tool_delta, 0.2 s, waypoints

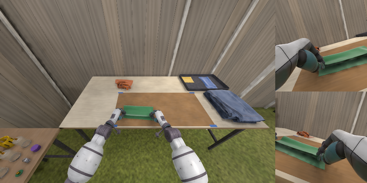R 129 723 473, -39 74 54, 0 -59 81, 0, tips 21 53 153, 33 64 155, 6 63 154. L -127 722 492, 39 75 54, 0 59 -81, 0, tips 21 -54 153, 30 -66 156, 6 -63 155. Base. Head 0 42. Camera 1552, 0 67 74, 100 0 0

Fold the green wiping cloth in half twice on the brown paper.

R501494498t504527488i496483492m501493496 L501504499t503474489i499520492m500508496 B500500500 E500500
